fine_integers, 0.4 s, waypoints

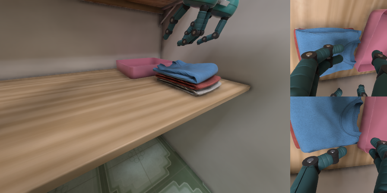R 646 -202 956, 15 31 -94, 72 62 32, 45, tips 0 6 137, 12 69 147, -12 69 146. L 560 -105 957, 27 16 -95, 72 62 31, 56, tips 0 75 145, 12 2 141, -12 2 141. Base. Head 2 28. Camera 189 3 953, 88 3 -47, 3 -100 0
64589,-20160,95637,12527,28152,5477,4527,0,646,13699,1151,6865,14701,-1152,6901,14650,56042,-10548,95728,12383,26595,3967,5607,0,7499,14473,1151,180,14093,-1152,184,14118,0,0,0,344,4886

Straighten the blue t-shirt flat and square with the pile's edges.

63007,-21647,96614,12448,28016,5800,4529,0,655,13640,1151,6902,14689,-1151,6910,14642,54352,-11806,96705,12323,26473,4275,5572,0,7462,14493,1151,184,14037,-1152,181,14039,1,4,-3,330,4888
